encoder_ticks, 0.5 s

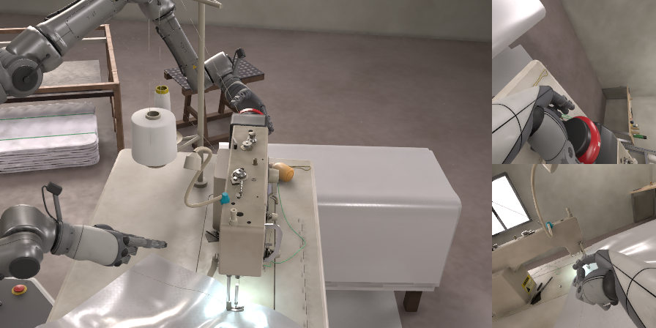R joints 70 26 -64 83 -105 30 -115, 599 222 123, -28 77 -57, 94 34 0, 0, tips 27 85 102, 31 119 131, 5 43 71, -10 41 63. L joints 2 120 -75 97 70 60 154, 418 723 177, 74 -67 5, -54 -55 64, 104, tips 9 10 133, 25 -112 135, 7 -113 135, -11 -113 131. Torso joints 581. Camera 1454 -293 936, -61 59 -53, 67 74 5
2846,2346,1317,2988,854,2386,742,0,27,85,102,31,119,131,5,43,71,-10,41,63,2074,3411,1197,3149,2841,2735,3805,104,9,10,133,25,-112,135,7,-113,135,-11,-113,131,581

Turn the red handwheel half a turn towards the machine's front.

2845,2346,1317,2988,854,2386,742,0,27,85,102,31,119,131,6,43,69,-10,41,63,2039,3385,1149,3049,2821,2838,3848,103,8,9,133,24,-113,134,7,-113,135,-11,-113,131,581
